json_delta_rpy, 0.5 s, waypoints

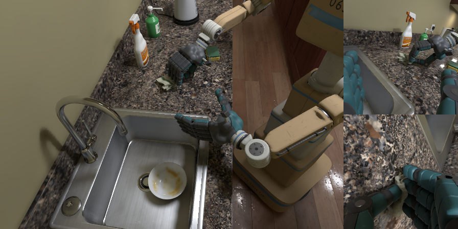R 506 -450 910, 74 -4 -68, 67 -11 73, 0, tips 0 -11 176, 43 15 183, 14 15 183, -14 15 183, -43 15 183. L 594 -167 990, 0 -99 -11, -97 -2 23, 156, tips 0 97 180, 43 -93 183, 14 -93 183, -14 -93 183, -43 -93 183. Camera 974 258 1650, -32 -56 -77, -81 58 -8

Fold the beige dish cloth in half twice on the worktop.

{"right": {"position": {"x": 0.0, "y": -0.3, "z": 3.4}, "rotation": {"roll": 0.1, "pitch": 0.1, "yaw": 0.0}, "thumb": {"thumb_x": 0.0, "thumb_y": 0.9, "thumb_z": 0.1}, "index": {"index_x": 0.0, "index_y": -1.9, "index_z": -1.0}, "middle": {"middle_x": 0.0, "middle_y": -1.9, "middle_z": -1.0}, "ring": {"ring_x": 0.0, "ring_y": -1.9, "ring_z": -1.0}, "little": {"little_x": 0.0, "little_y": -1.9, "little_z": -1.0}}, "left": {"position": {"x": 0.3, "y": -0.1, "z": -0.1}}}
